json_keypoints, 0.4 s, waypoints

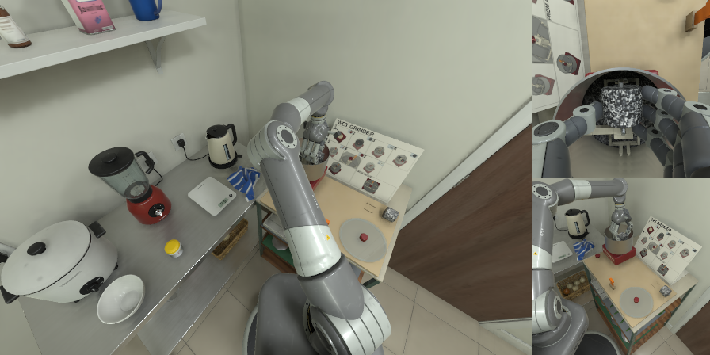R 702 -32 1120, -8 -13 -99, -78 63 -2, 52, tips 0 -37 175, 30 36 178, 0 39 179, -30 29 177. Base. Camera 18 161 1744, 64 4 -76, 6 -100 0
{"arm": {"points": [711.9, -17.0, 1238.3, 730.2, -55.1, 1120.3, 674.0, -9.3, 1119.1], "thumb": [0.0, -36.9, 175.3], "index": [30.3, 35.5, 178.1], "middle": [0.0, 38.9, 178.6], "ring": [-30.3, 28.6, 176.7]}, "base": [0.0, 0.0, 0.000]}

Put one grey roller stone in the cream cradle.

{"arm": {"points": [712.0, -16.5, 1213.3, 725.0, -50.6, 1095.2, 679.2, -13.9, 1094.2], "thumb": [0.0, -23.8, 172.5], "index": [30.3, 27.9, 176.9], "middle": [0.0, 25.5, 176.2], "ring": [-30.3, 28.2, 176.7]}, "base": [0.5, 0.0, 0.000]}
